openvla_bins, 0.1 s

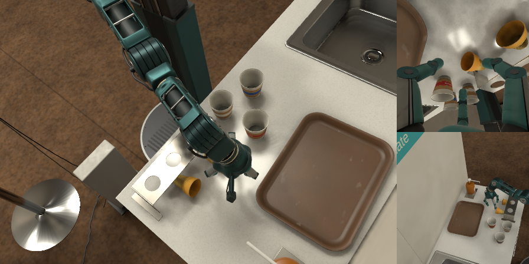R 89 84 888, 8 19 98, -84 -51 17, 84, tips 0 -50 153, 43 25 153, -43 25 153. Camera 1830, -17 -48 -86

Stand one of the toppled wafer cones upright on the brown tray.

129 130 132 128 128 128 145 128 128 128 128 128 128 128 128 128
